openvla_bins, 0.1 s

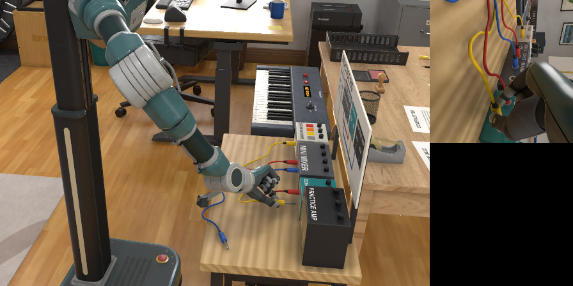R 156 149 1362, 71 61 34, 7 -55 83, 2, tips 15 36 124, 16 60 125, 7 45 63, -10 43 57, -22 42 51. Base. Camera 832, 2 -87 -49

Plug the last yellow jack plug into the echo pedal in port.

130 128 128 128 128 128 0 128 128 128 128 128 128 128 128 128 128 128 128 128 128 128 128 128 128
